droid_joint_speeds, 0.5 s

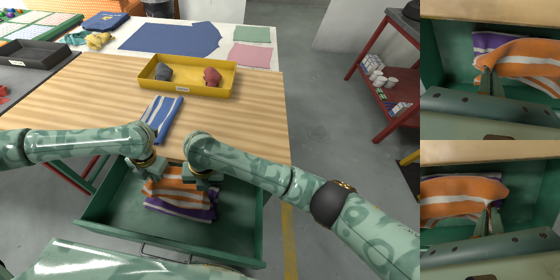R joints 52 -1 -77 87 88 -122 113, 355 72 861, 0 0 -100, 16 -99 0, 8. L joints 59 55 -84 118 89 -95 84, 359 237 860, 0 0 -100, -18 -98 0, 3. Torso joints 376. Base. Head 10 52. Camera 127 13 1406, 61 11 -79, 17 -99 0

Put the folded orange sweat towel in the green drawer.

[-0.15, -0.03, -0.04, -0.25, -0.34, 0.34, -0.32, 1.00, -0.20, -0.11, -0.03, -0.25, -0.27, 0.24, -0.16, 1.00, 0.000, 0.000, 0.000, 0.000, 0.00, 0.00]
